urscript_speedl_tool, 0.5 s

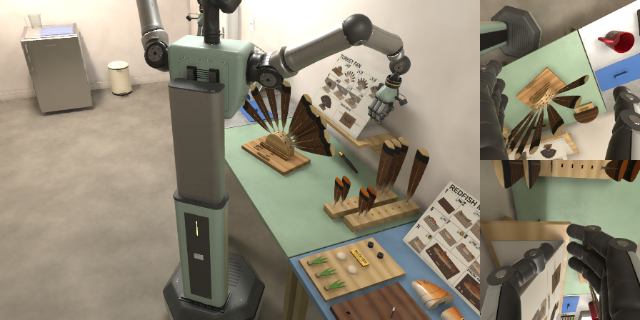R 598 720 1454, -11 99 6, -88 -7 -47, 15, tips 0 -17 144, 23 17 146, 0 16 146, -23 17 146. L -160 557 1944, 0 100 0, 15 0 99, 126, tips 0 76 145, 23 -74 147, 0 -74 147, -23 -74 147. Base. Camera 1120, 1 54 84, 100 -1 0

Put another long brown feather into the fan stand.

speedl(in_tool([0.203, -0.095, -0.014, 0.05, 0.26, 0.15]), a=5) # right
rq_move(227) # right
set_thumb([0.000, -0.007, 0.003]) # right
set_index([0.000, 0.003, 0.002]) # right
set_middle([0.000, 0.001, 0.000]) # right
set_ring([0.000, 0.003, -0.001]) # right
speedl(in_tool([0.000, 0.000, 0.000, 0.00, 0.00, 0.00]), a=5) # left
rq_move(0) # left
set_thumb([0.000, 0.000, 0.000]) # left
set_index([0.000, 0.000, 0.000]) # left
set_middle([0.000, 0.000, 0.000]) # left
set_ring([0.000, 0.000, 0.000]) # left
set_base([0.000, 0.000, 0.000])
